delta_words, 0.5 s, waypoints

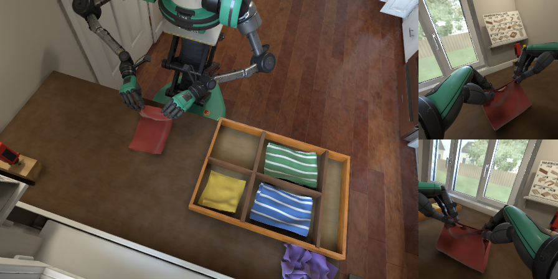R -228 913 640, 40 70 -59, -12 -59 -79, 0, tips 17 38 126, 22 50 125, 4 47 125, -13 47 122, -27 49 109. L -124 916 621, -67 70 -25, 35 59 72, 0, tips 16 -39 125, 22 -51 126, 4 -49 126, -13 -47 122, -28 -49 109. Base. Camera 1764, 6 88 47, 100 -7 0

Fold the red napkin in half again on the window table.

R left 3 up 2 near 13 tipaway 5 tipright 2 open 1t499520493i498491496m500496498l500501500 L left 4 up 2 near 14 tipaway 5 tipright 1t503468485i497520491m500510495r500500500l500500500 B500500500
